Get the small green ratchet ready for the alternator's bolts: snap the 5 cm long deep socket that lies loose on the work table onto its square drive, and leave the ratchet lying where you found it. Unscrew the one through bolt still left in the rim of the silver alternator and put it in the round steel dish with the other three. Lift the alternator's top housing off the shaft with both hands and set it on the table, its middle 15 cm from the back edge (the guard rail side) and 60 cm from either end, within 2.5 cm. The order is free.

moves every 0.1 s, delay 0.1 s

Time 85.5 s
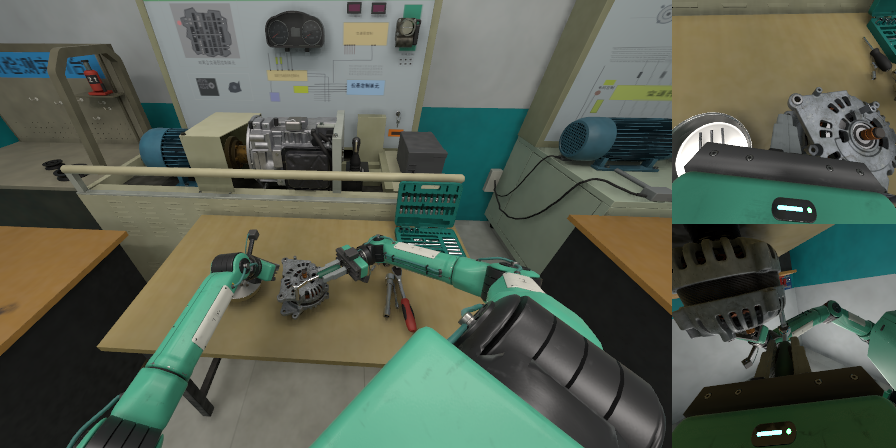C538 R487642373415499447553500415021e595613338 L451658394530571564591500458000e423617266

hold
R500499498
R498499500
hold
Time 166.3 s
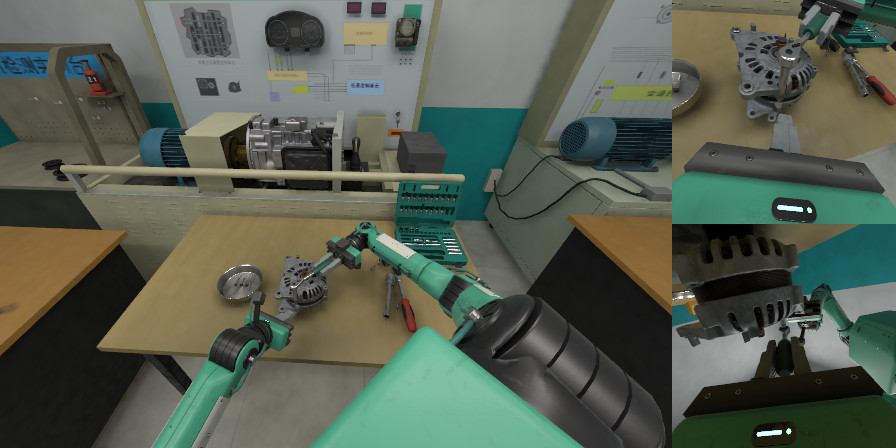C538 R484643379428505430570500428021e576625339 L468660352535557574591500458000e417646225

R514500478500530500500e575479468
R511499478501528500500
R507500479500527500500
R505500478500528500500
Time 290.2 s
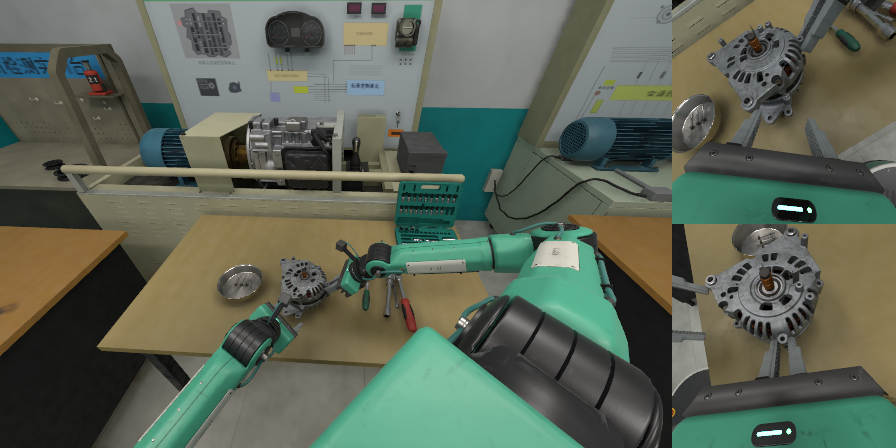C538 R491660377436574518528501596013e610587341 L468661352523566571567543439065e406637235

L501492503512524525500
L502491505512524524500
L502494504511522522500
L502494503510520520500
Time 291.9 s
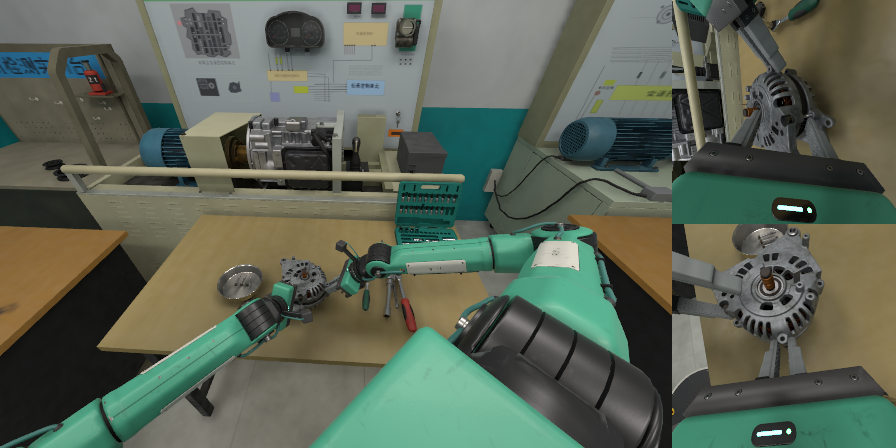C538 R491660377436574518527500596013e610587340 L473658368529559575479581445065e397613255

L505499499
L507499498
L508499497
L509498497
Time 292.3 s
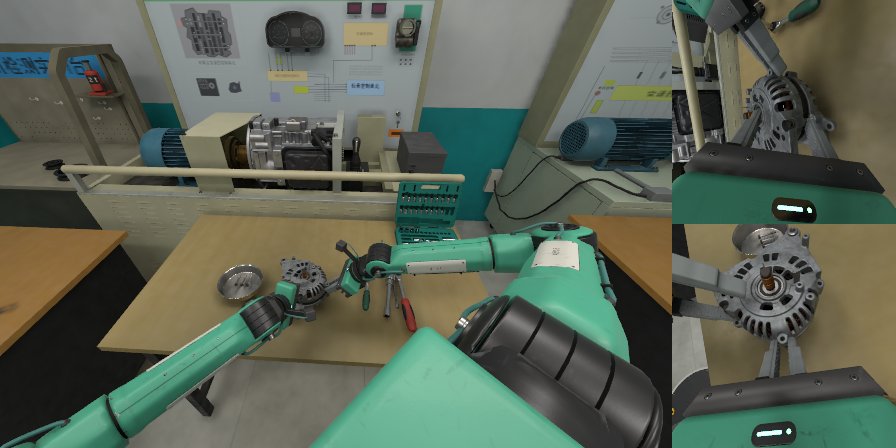C538 R492660377436574518527500596013e610587341 L475658368529560575479580444066e399613256

L508498497
L504498496
L500498495
L495499497
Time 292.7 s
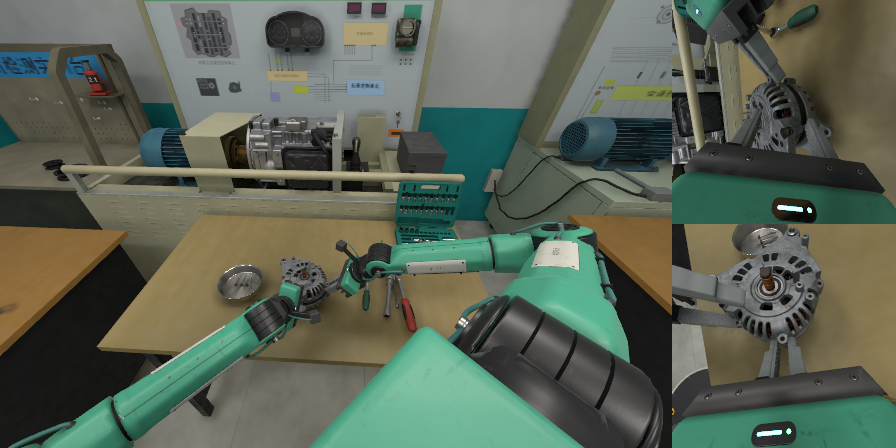C538 R491660377436574518527500596013e610587340 L477658367529560575479580444065e400614256

L492499500
L491499502
L492499502
L496499503
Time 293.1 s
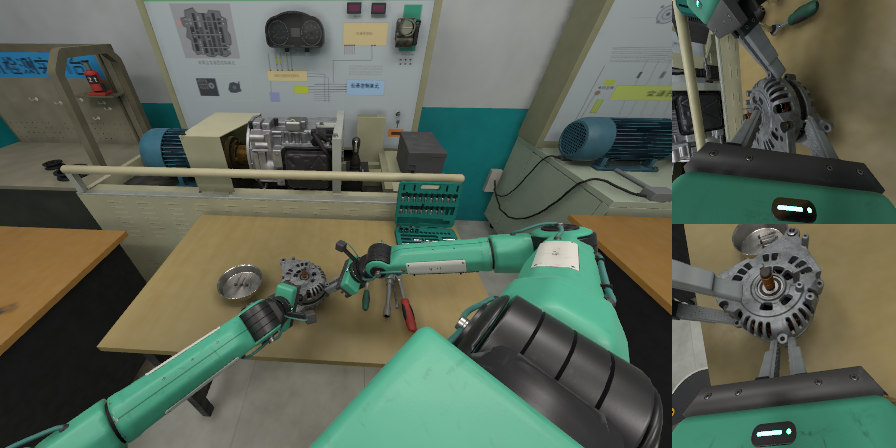C538 R491660376436574518527500596013e610587340 L474658367529559575479581444065e398613255

L500499504
L504499501
L506499498
L507499497
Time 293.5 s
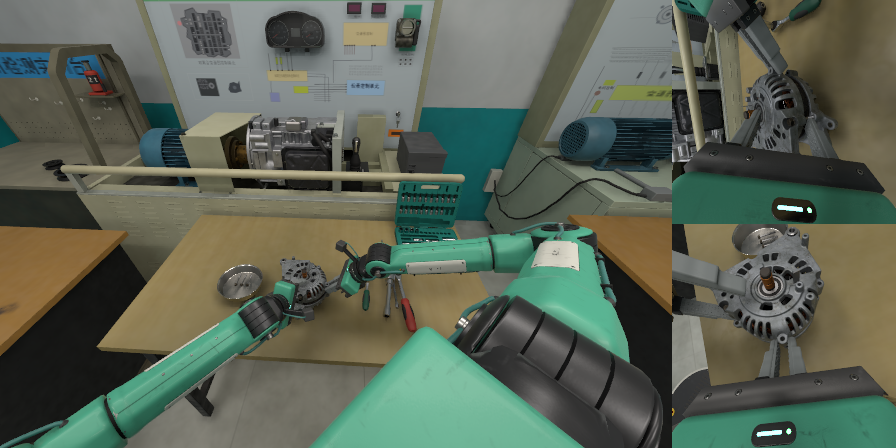C538 R491660377436574518527500596013e610587340 L474658368529560575479580444066e398613256

L508498497
L508498497
L507498497
L505498496
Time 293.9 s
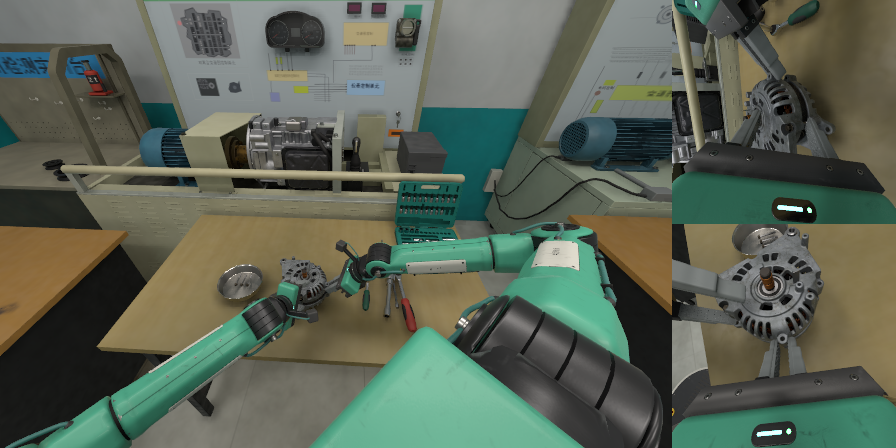C538 R491660377436574518527500596013e610587340 L476658367529560575479580444066e399614256

L501498495
L495499497
L492499500
L491499501
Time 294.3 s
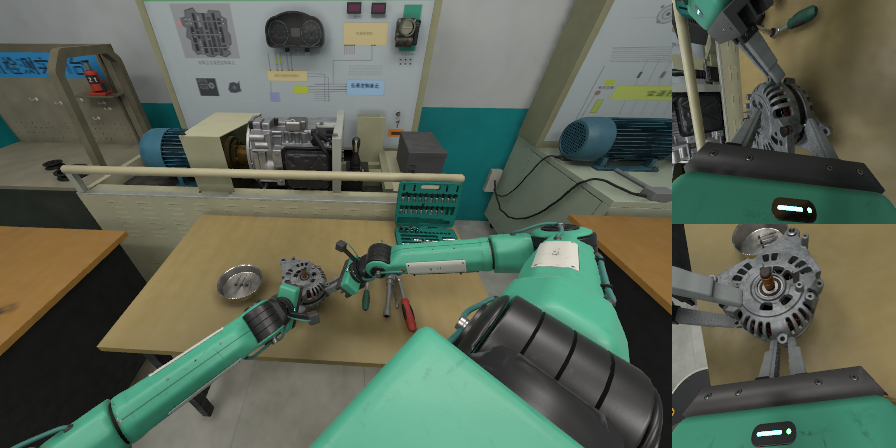C538 R491660377436574518527500596013e610587340 L476658366529559575479580444065e399614255

L492499502
L496499503
L501499504e503495506
L504499501e504497505
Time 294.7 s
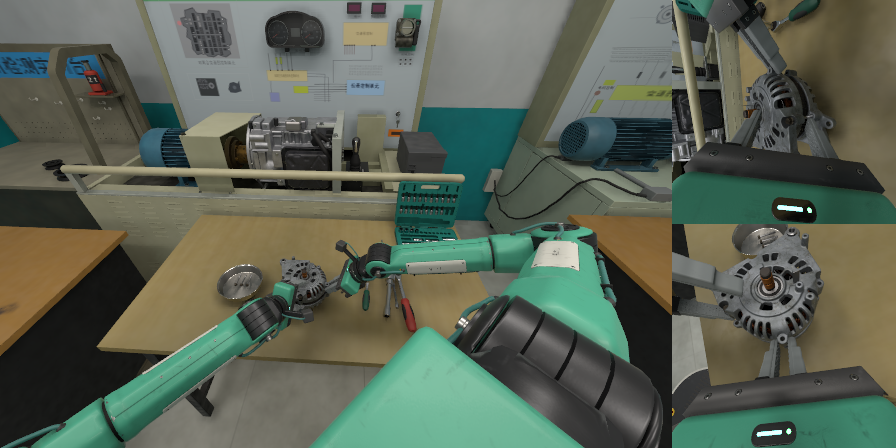C538 R491660377436574518527500596013e610587340 L473658368529559575479581445065e398613255

L505499498e504500503
L507499497
L509498497
L509498497
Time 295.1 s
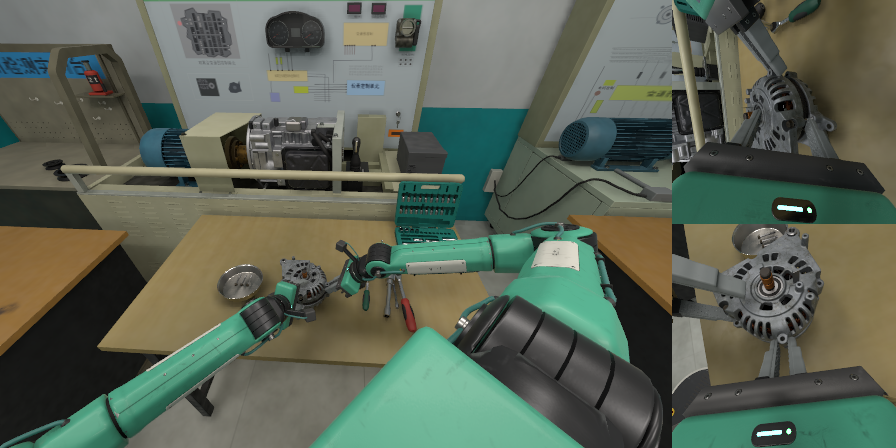C538 R491660377436574518527500596013e610587340 L475658368529560575479580444066e398612256

L507499497
L505499496
L501499495
L496499497
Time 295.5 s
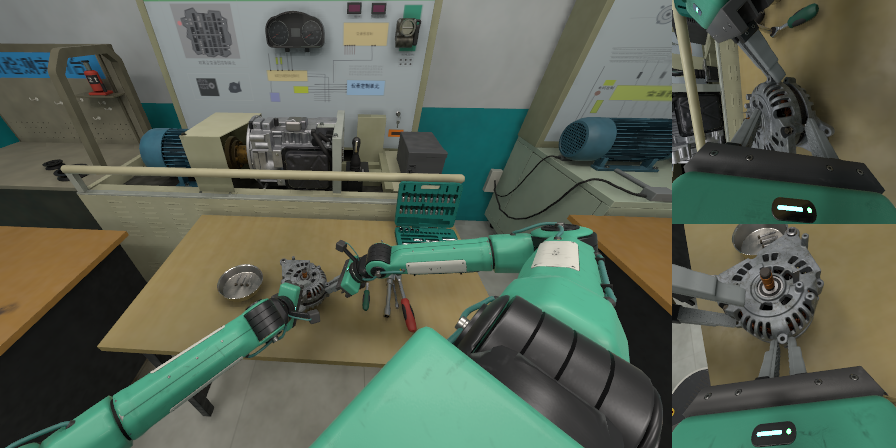C538 R491660377436574518527500596013e610587340 L477658367529560575479580444065e399614256

L492498500
L491498501
L492499501
L495499500
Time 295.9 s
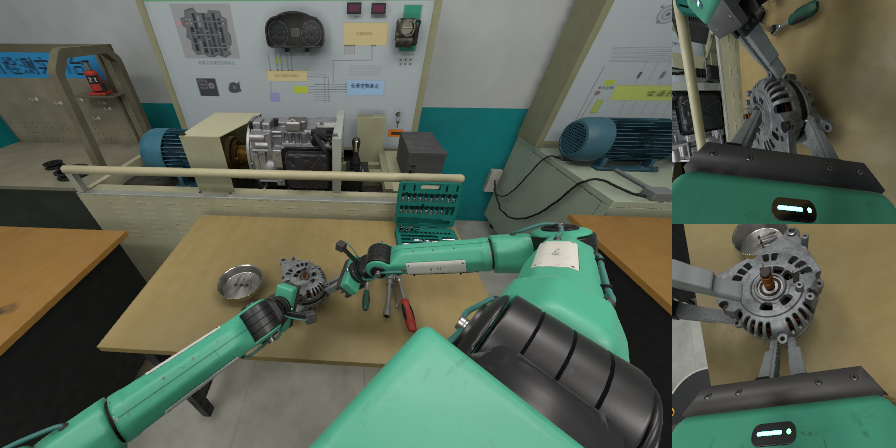C538 R491660377436574518527500596013e610587340 L474658367529559575479581445065e398613255

L498499499
hold
hold
L501499502
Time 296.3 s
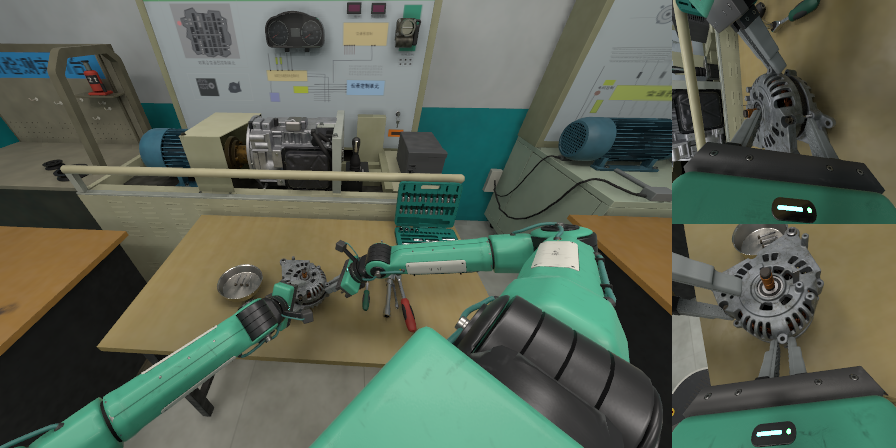C538 R491660377436574518527500596013e610587340 L473658367529559575479581445065e397613255

L502499504
L502499502
hold
hold
L503499499
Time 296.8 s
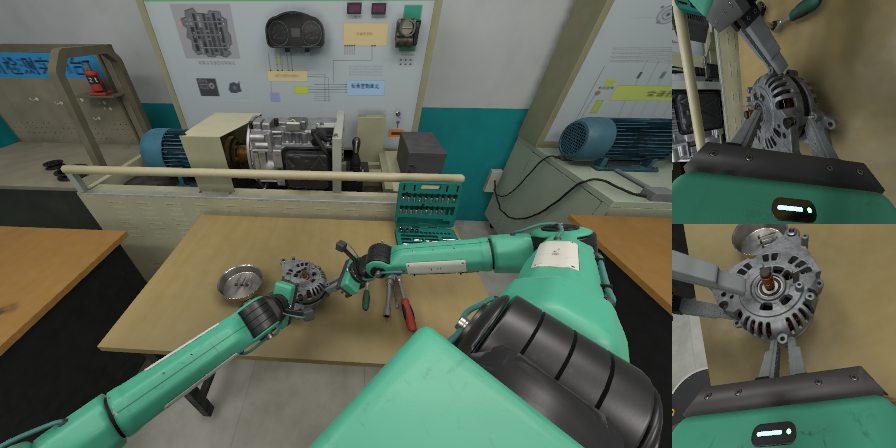C538 R491660377436574518528500596013e610587340 L473658368529560575479580444066e398612256

L504499498
L506499498
L506498498
hold
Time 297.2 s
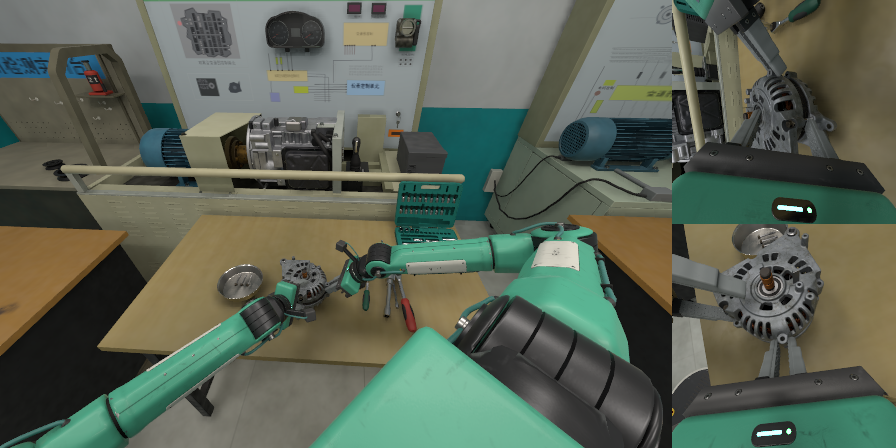C538 R491660377436574518527500596013e610587340 L475658368529560575479580444066e399613256

L503498499
hold
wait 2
L503499499
L505499498
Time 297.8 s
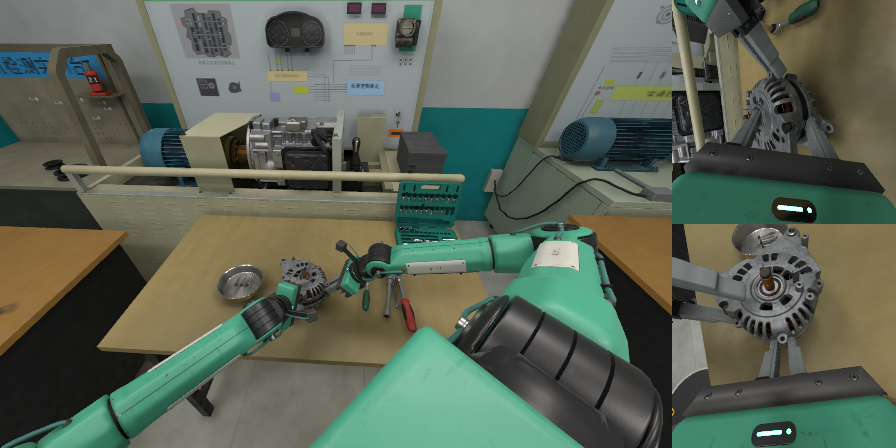C538 R491660377436574518527500596013e610587340 L475658368529560575479580444066e399613256

L507498498
L506498498
L505498499
hold
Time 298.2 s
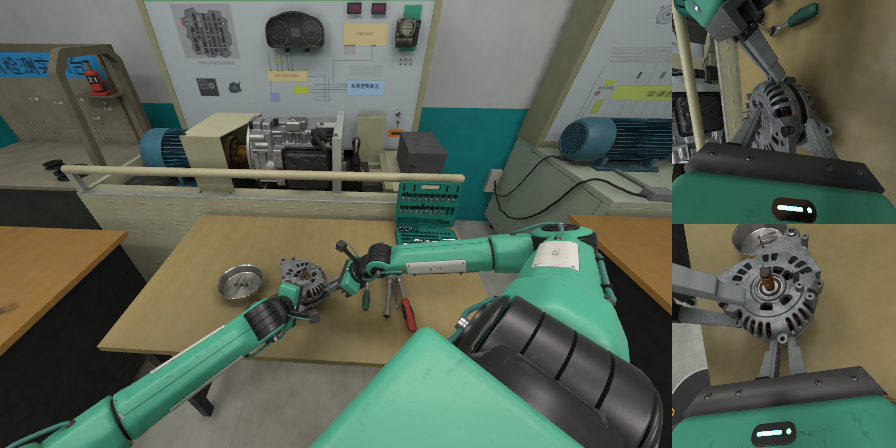C538 R491660377436574518527500596013e610587340 L477658367529560575479580444066e400614256

hold
hold
L501498497
L499498495
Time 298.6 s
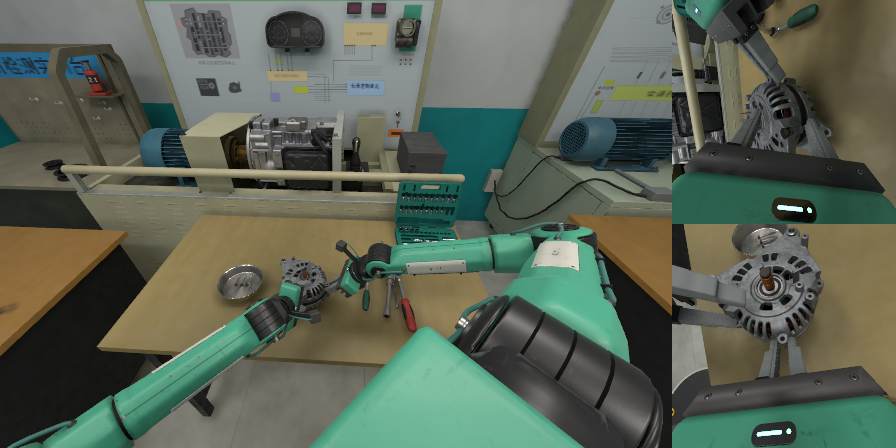C538 R491660377436574518527500596013e610587340 L477658367529560575479580444066e400614256

L496499497
L494499500
L493498501
L493498501
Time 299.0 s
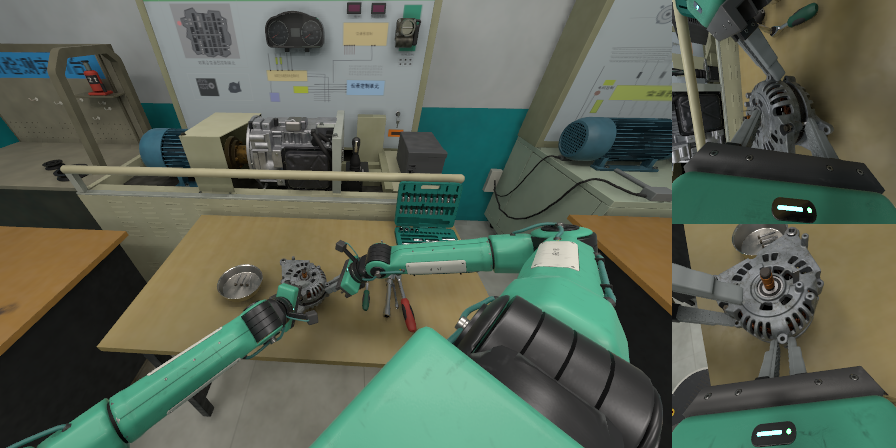C538 R491660377436574518527500596013e610587340 L475658367529559575479581445065e399614255

L497499503
L501499504
L502499502
L502499500
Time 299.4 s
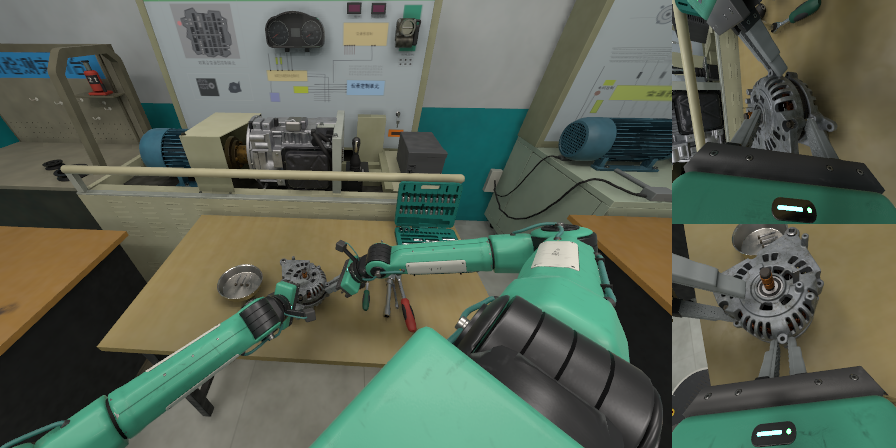C538 R491660377436574518528500596013e610587340 L474658368529560575479580444066e398613256

L504499499501500500500
L506499498
L508499498
L508498498
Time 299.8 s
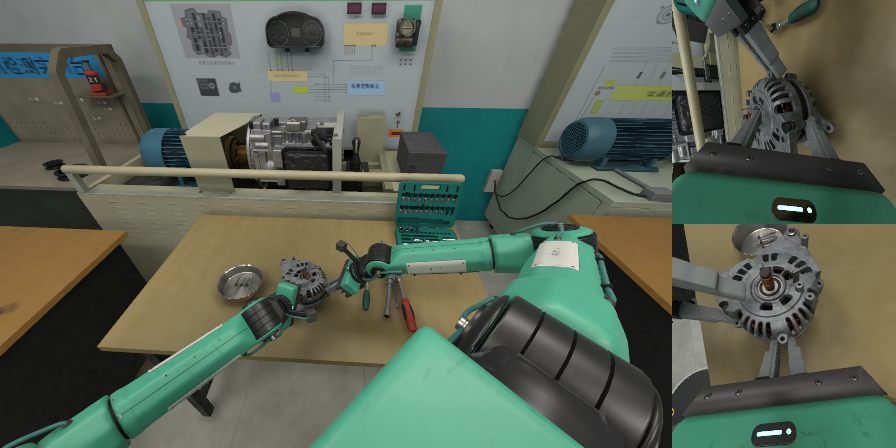C538 R492660377436574518527500596013e610587340 L476658368529560575479580444066e399613256

L508498498
L507498498
L505498496
L501498495
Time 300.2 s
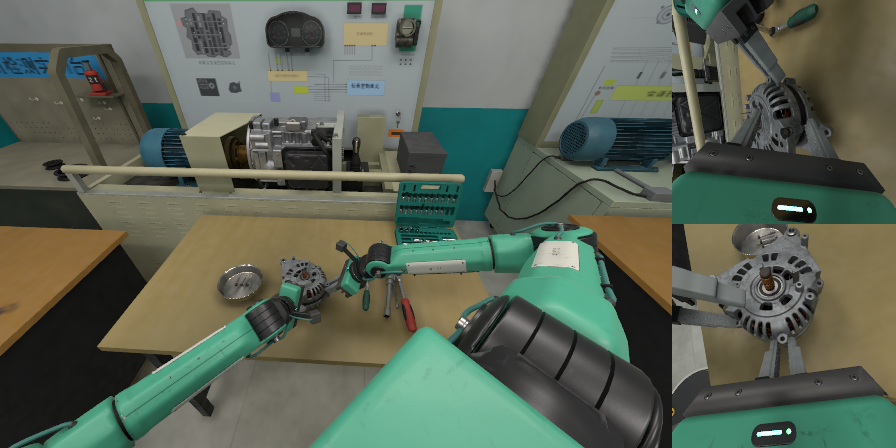C538 R491660377436574518527500596013e610587340 L477658367529560575479580444066e400614256

L496499497
L493499500
L492498501
L493498502
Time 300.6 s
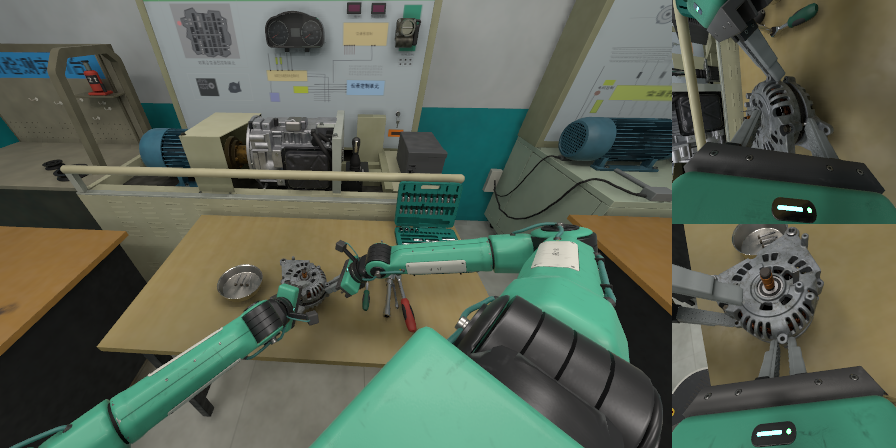C538 R491660377436574518527500596013e610587340 L476658367529559575479581445065e399614255

L496499503
L500499504
L502499502
L503499500
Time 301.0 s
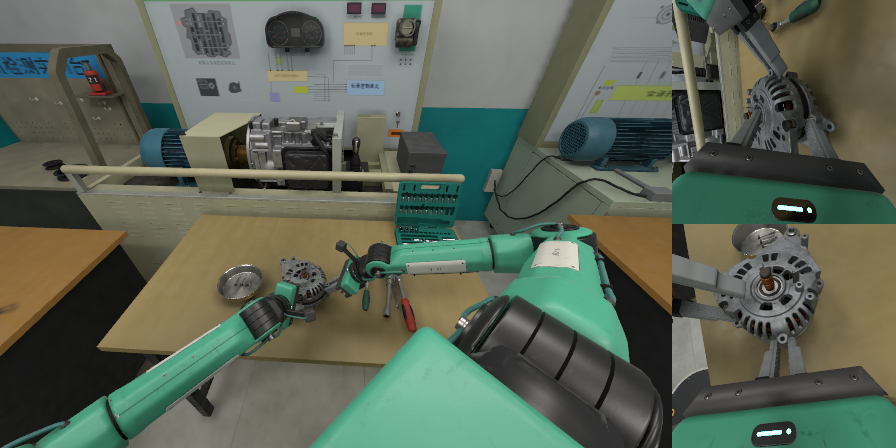C538 R491660377436574518528500596013e610587340 L474658368529559575479580444066e398613256

L504499499
L506499498
L508498498
L508498498
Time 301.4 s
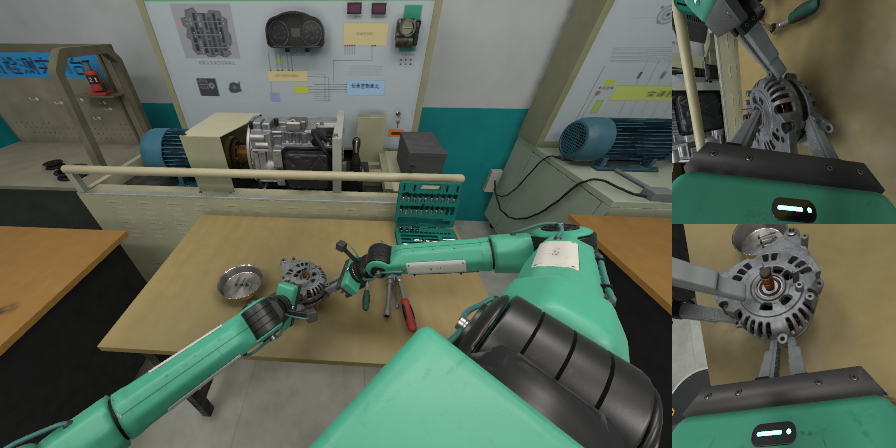C538 R492660377436574518527500596013e610587340 L475658368529560575479580444066e399613256

L508498498
L507498498
L505498496
L501498495
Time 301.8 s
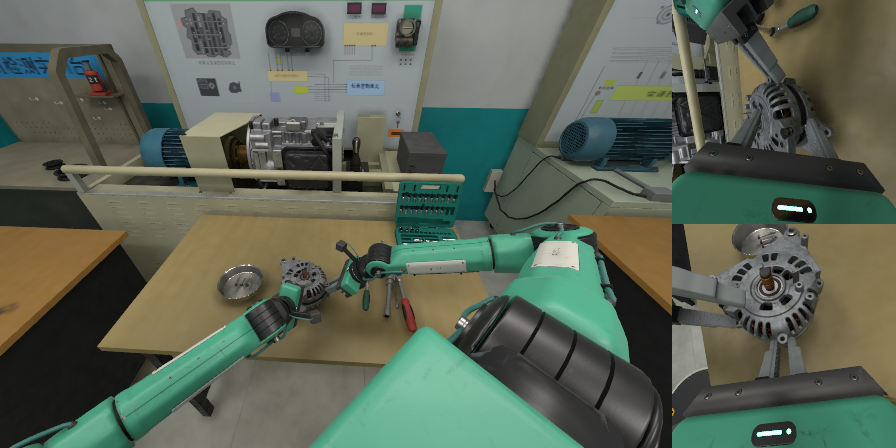C538 R491660377436574518527500596013e610587340 L477658367529560575479580444066e400614256

L496499497
L493499500
L492499501
L492499502
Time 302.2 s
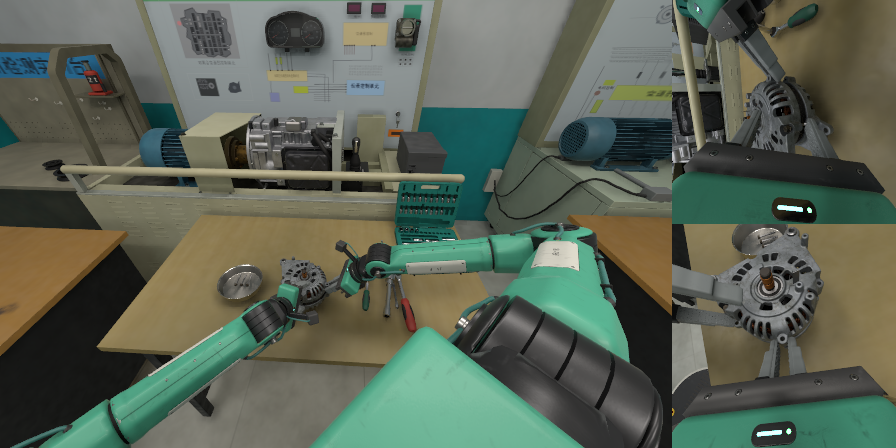C538 R491660377436574518527500596013e610587340 L476658367529559575479581445065e399614255

L496499503
L500498504
L502498502
L502498500
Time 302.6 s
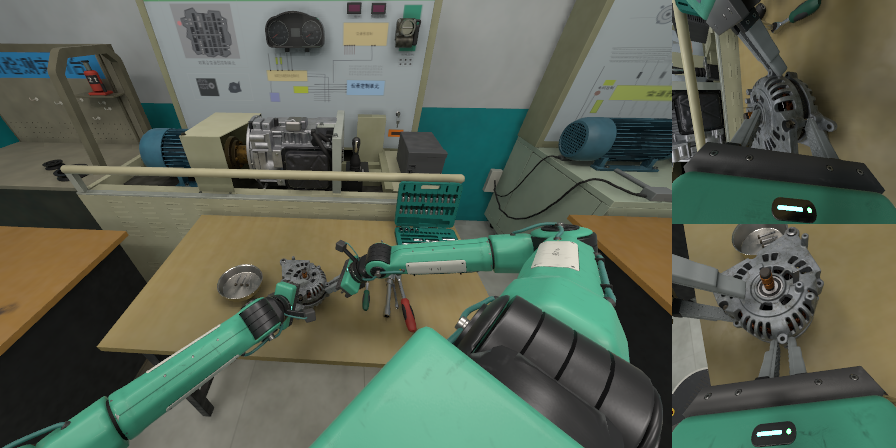C538 R491660377436574518528500596013e610587340 L474658368529560575479580444066e399613256

L504498499
L506498498
L508498498
L509498498
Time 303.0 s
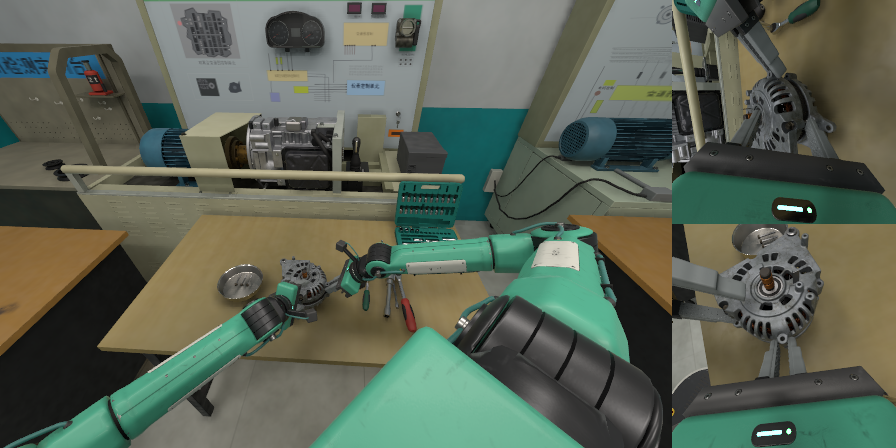C538 R492660377436574518527500596013e610587340 L475658368529560575479580444066e399613256

L508498498
L507498498
L504498496
L501498495
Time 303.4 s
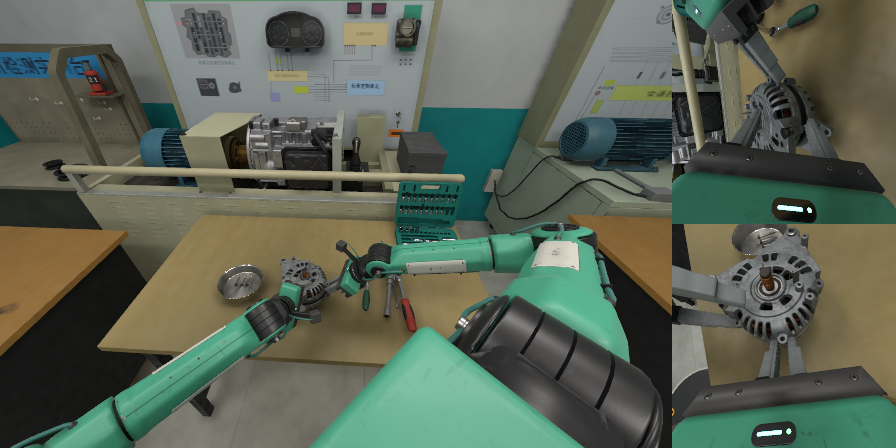C538 R491660377436574518527500596013e610587340 L478658367529560575479580444065e400614256

L497499497e496497500
L494499499
L492499501
L492499502
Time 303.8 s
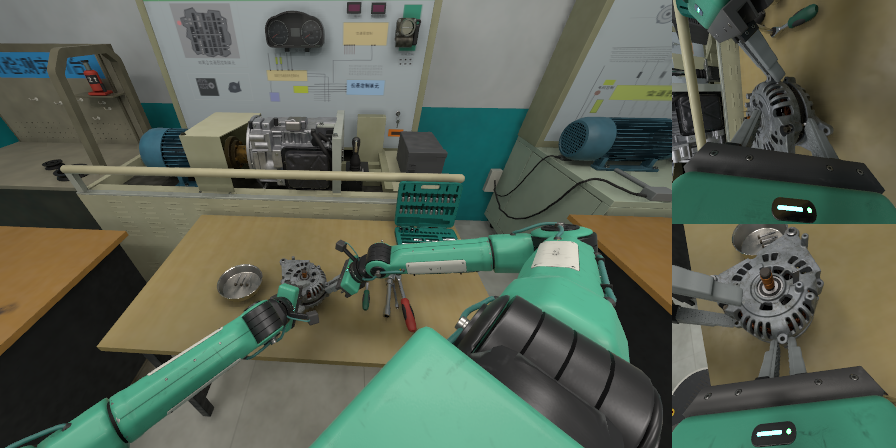C538 R491660376436574518527500596013e610587340 L475658367529559575479581445065e398613255

L496499503
L500499504
L502499502
L502499500
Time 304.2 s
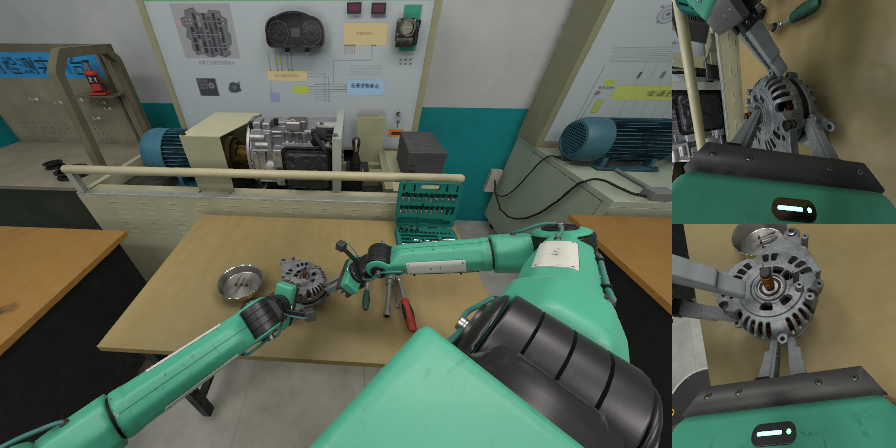C538 R491660377436574518528500596013e610587340 L474658368529559575479580444066e398612256

L504499499
L506499499
L508499498
L509498498
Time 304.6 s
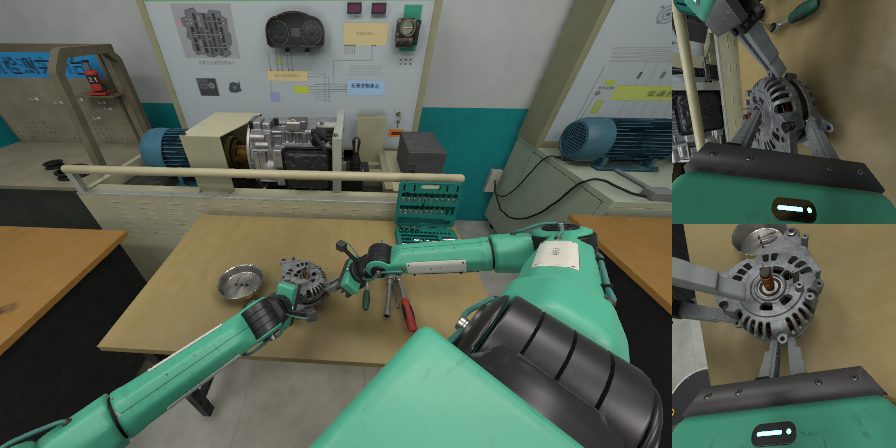C538 R492660377436574518528500596013e610587340 L475658368529560575479580444066e399612256

L508498498
L507498498
L504498496
L501498495
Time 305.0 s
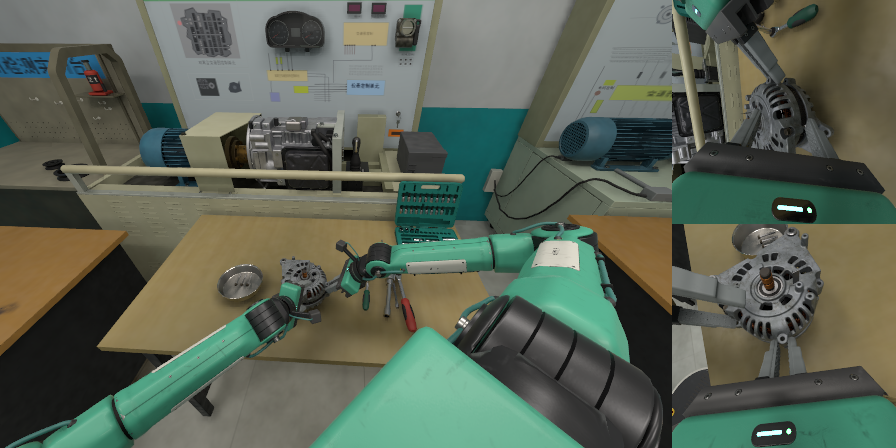C538 R491660377436574518527500596013e610587340 L477658367529560575479580444066e400613256

L496499497
L493498500
L492498501
L492499501
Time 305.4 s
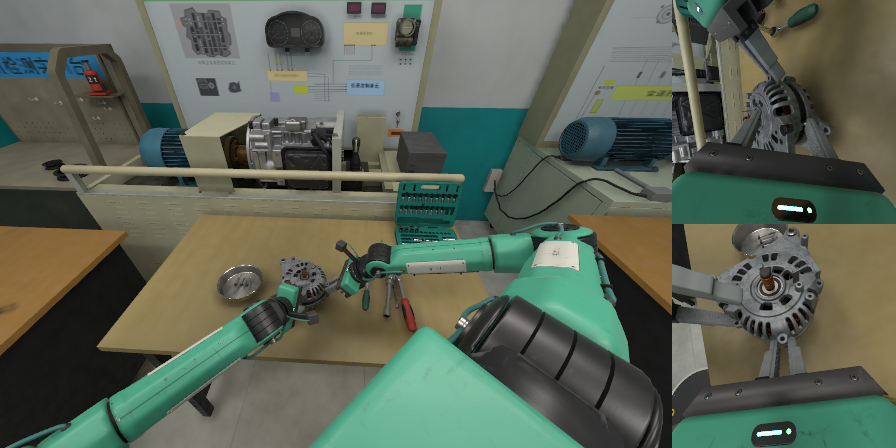C538 R491660377436574518527500596013e610587340 L475657367529559575479581445065e398613255

hold
hold
L500499499
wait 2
L500501498
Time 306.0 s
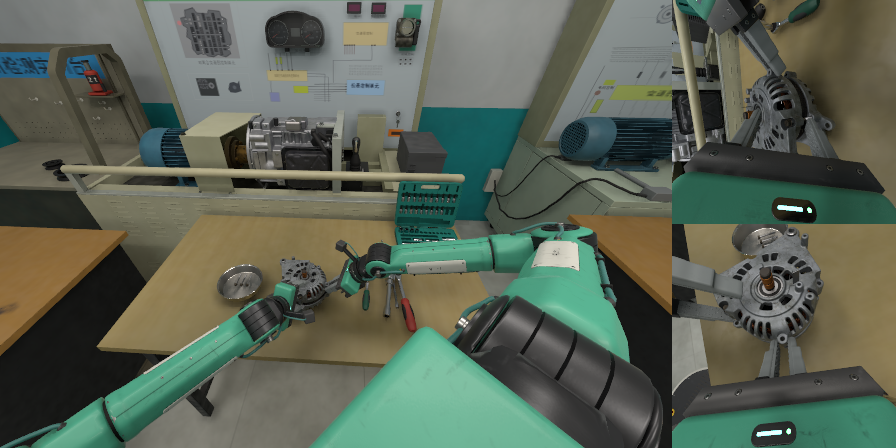C538 R491660377436574518528500596013e610587340 L474658367529559575479581445065e397613255

L500502499
L501502501
L502500503
L502498502
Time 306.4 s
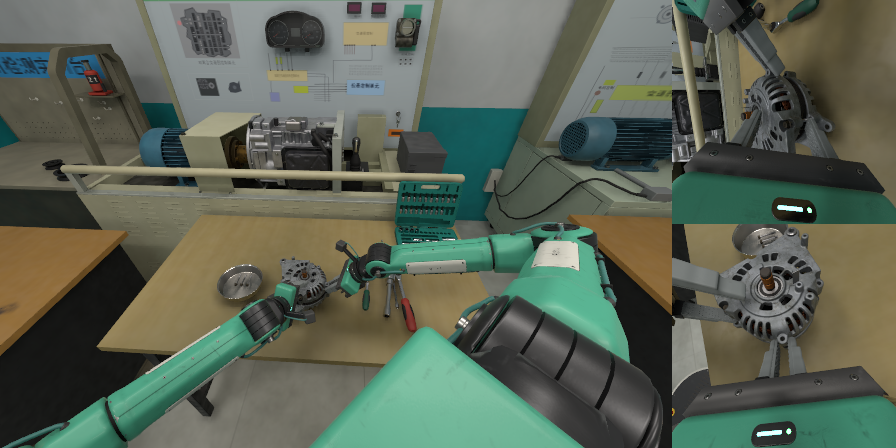C538 R491660377436574518527500596013e610587340 L474659368529559575479581445066e398613255

L502497500
L503497499
L505496499
L506495498
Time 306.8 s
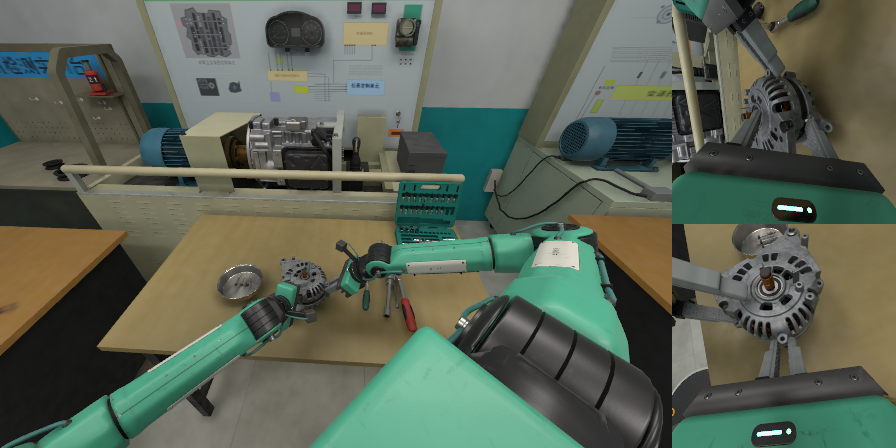C538 R491660377436574518527500596013e610587340 L475659368529560575479580444066e399613256

L506495498
L505495499
L505495499
L506495499
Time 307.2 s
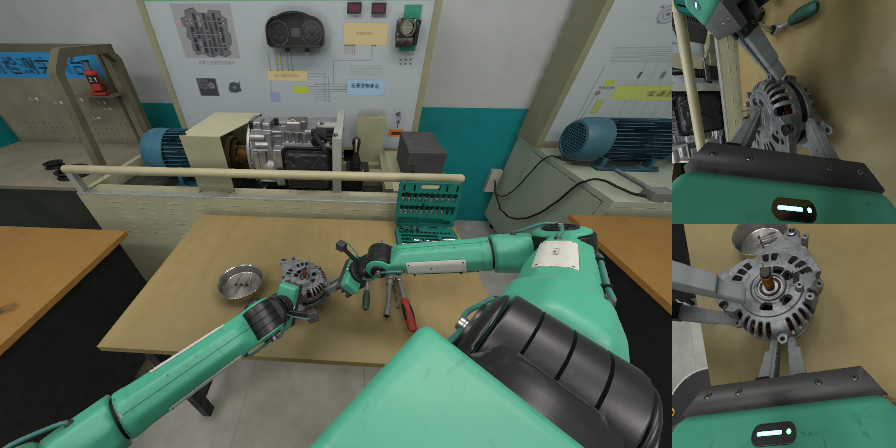C538 R491660377436574518527500596013e610587340 L476658367529560575479580444066e399613256

L506496499
L505496499
L504496499
hold
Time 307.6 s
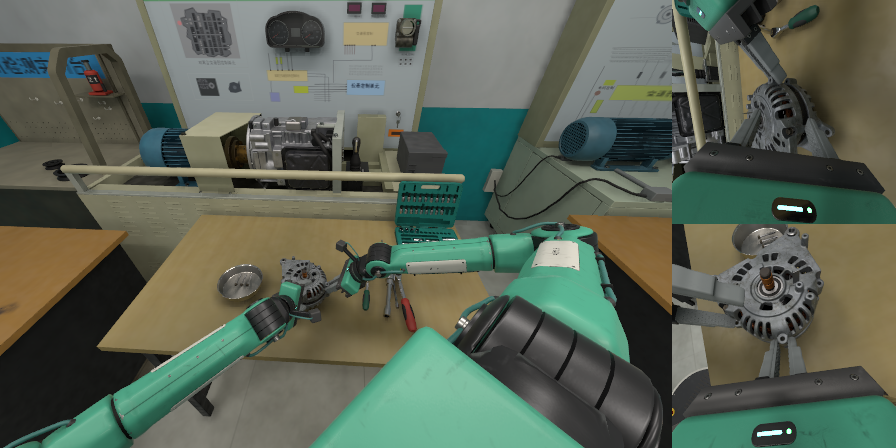C538 R491660377436574518527500596013e610587340 L477657367529560575479580444066e400613256

hold
hold
L502498500
hold
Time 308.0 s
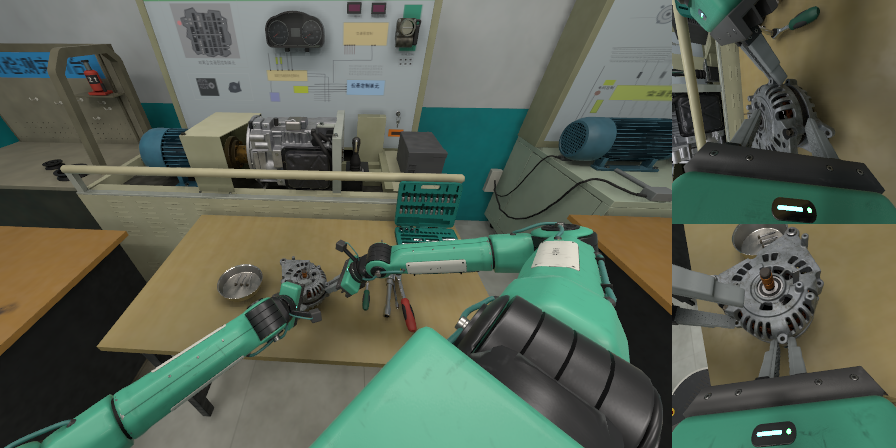C538 R491660377436574518527500596013e610587340 L478657367529560575479580444066e400613256

hold
hold
L501500497
L499502495
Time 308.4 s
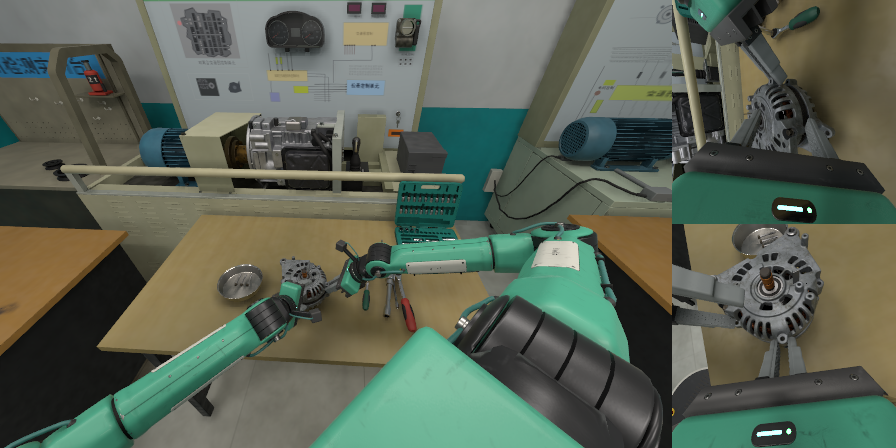C538 R491660377436574518527500596013e610587340 L478657366529560575479580444065e400614256

L496501497
L493499500
L492499502
L492499502
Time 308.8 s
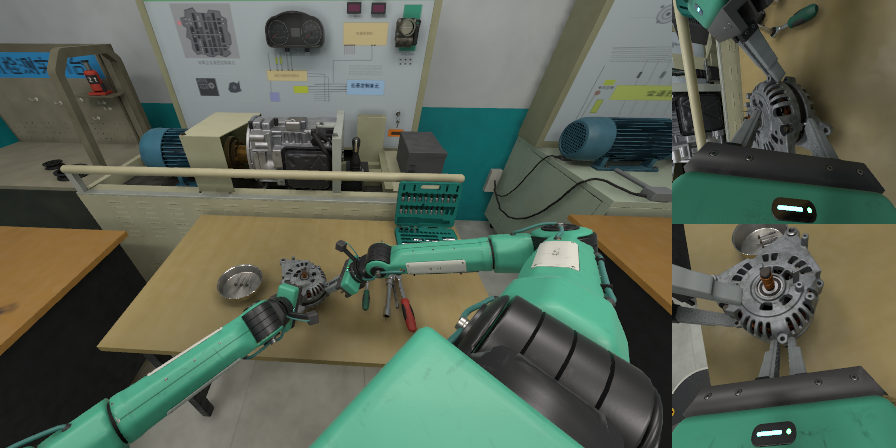C538 R491660377436574518527500596013e610587340 L476658366529559575479581445065e398614255

L496499504
L501499505
L503499503
L504499502
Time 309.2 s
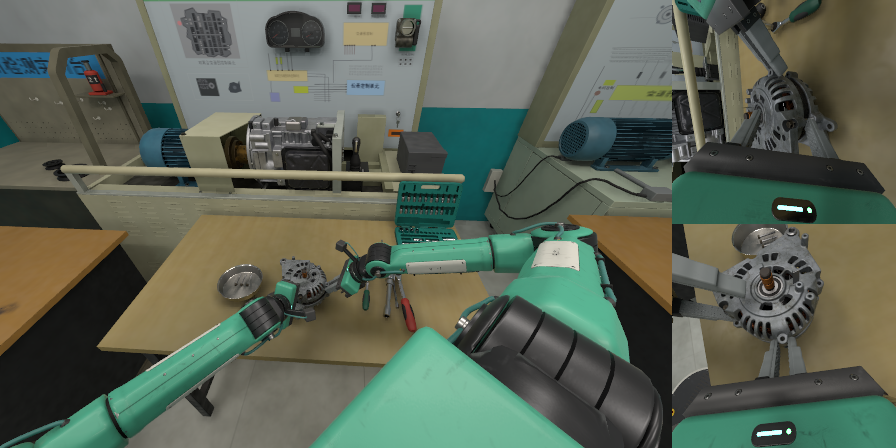C538 R491660377436574518528500596013e610587341 L474658368529560575479580444066e398612257

L505499501
L507499499
L509499499
L510498499
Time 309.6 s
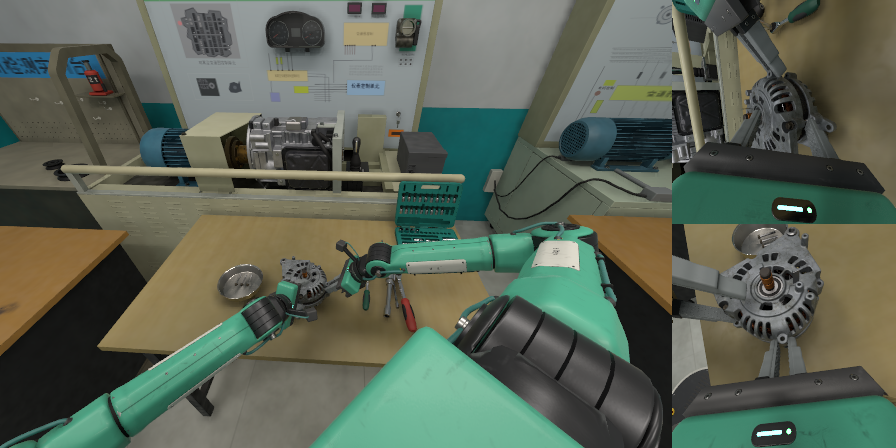C538 R492660377436574518527500596013e611587341 L475658368529560575478580444066e399612257

L510498499
L509498498
L506497496
L502497494
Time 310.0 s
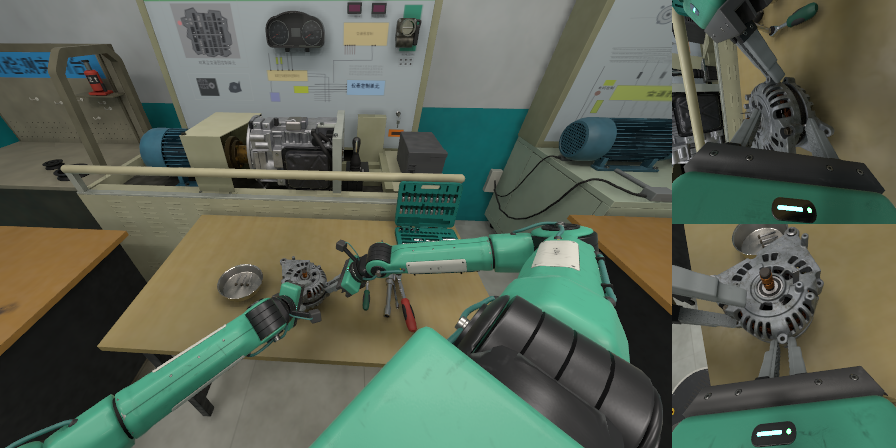C538 R492660377436574518527500596013e611587341 L477658367528560575478580444066e400613257

L497498496
L493499499
L492499502
L492499503
